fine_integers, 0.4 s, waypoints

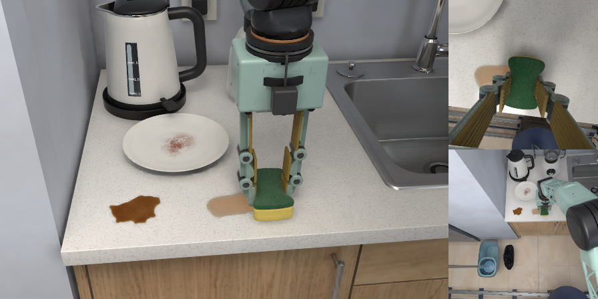R 881 260 30, 0 0 -100, 0 -100 0, 44. Camera 264 406 530, 82 -10 -56, -11 -99 1
88084,25964,3032,31369,18,21,4410

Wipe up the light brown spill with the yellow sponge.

87964,27838,2826,31419,19,22,4147
